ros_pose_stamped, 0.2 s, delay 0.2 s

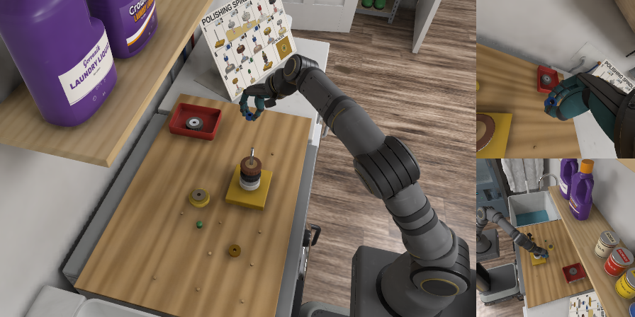R 512 -327 206, 9 12 -99, 84 -55 1, 15, tips 13 27 104, 20 55 105, 5 54 105. Base. Camera 391 407 902, 13 -63 -76, -97 -23 3
pose: {position: {x: 0.5122, y: -0.3274, z: 0.2065}, orientation: {x: -0.877, y: -0.474, z: -0.068, w: 0.033}}
gripper: {position: 0.0146}
thumb: {thumb_x: 0.0130, thumb_y: 0.0273, thumb_z: 0.1038}
index: {index_x: 0.0201, index_y: 0.0548, index_z: 0.1054}
middle: {middle_x: 0.0054, middle_y: 0.0542, middle_z: 0.1048}
base: {forward: 0.0000, left: 0.0000, turn_left: 0.000}

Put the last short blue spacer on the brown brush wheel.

pose: {position: {x: 0.4844, y: -0.2303, z: 0.2186}, orientation: {x: -0.824, y: -0.562, z: -0.064, w: 0.043}}
gripper: {position: 0.0005}
thumb: {thumb_x: 0.0139, thumb_y: 0.0384, thumb_z: 0.1003}
index: {index_x: 0.0193, index_y: 0.0473, index_z: 0.1033}
middle: {middle_x: 0.0051, middle_y: 0.0487, middle_z: 0.1028}
base: {forward: -0.0001, left: 0.0002, turn_left: 0.000}
